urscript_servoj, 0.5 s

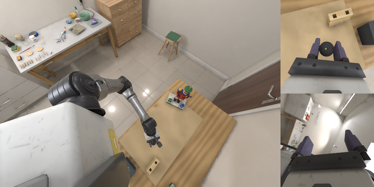R joints 139 6 9 103 143 -54 102, -157 -241 1080, -85 49 -20, -41 -35 84, 94. L joints 22 29 -81 108 -136 41 -24, 248 -41 138, -5 -70 -71, -100 7 0, 41. Torso joints 581. Base. Head 69 67. Camera 181 54 906, 14 36 -92, 93 -36 0
servoj([2.4223, 0.1134, 0.1531, 1.7923, 2.5029, -0.9364, 1.7835]) # right
rq_move(0) # right
servoj([0.3919, 0.5115, -1.4129, 1.8930, -2.3793, 0.7196, -0.4250]) # left
rq_move(145) # left
set_torso([0.581])
set_base([0.000, 0.000, 0.0000])
set_head([1.1976, 1.1688])

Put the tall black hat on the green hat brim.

servoj([0.5810, 0.6798, -1.3617, 1.9567, -2.0382, 0.7340, -0.5689]) # left
rq_move(156) # left
set_base([0.000, 0.000, 0.0001])
